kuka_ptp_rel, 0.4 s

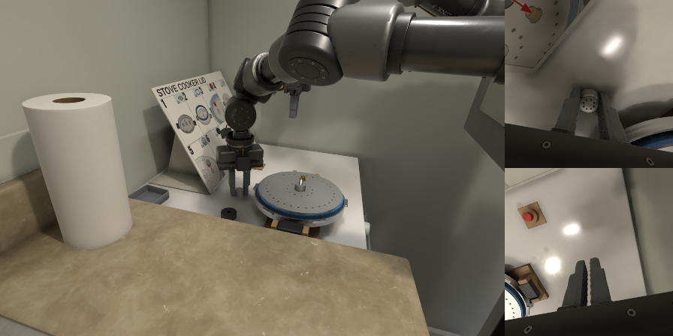R joints 120 -23 136 92 55 26 -156, 579 -257 161, 0 0 -100, 0 -100 0, 6. L joints 93 -7 -126 52 -61 25 101, 627 53 18, -1 -1 -100, -79 -61 1, 24. Torso joints 749. Base. Camera 360 645 391, 33 -84 -43, -92 -38 4

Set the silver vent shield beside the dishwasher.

R: GRIP(8.0)
L: PTP_REL {A1 -0.56, A2 -0.16, A3 -0.22, A4 -0.58, A5 0.25, A6 -0.10, A7 -0.21}
L: GRIP(0.0)
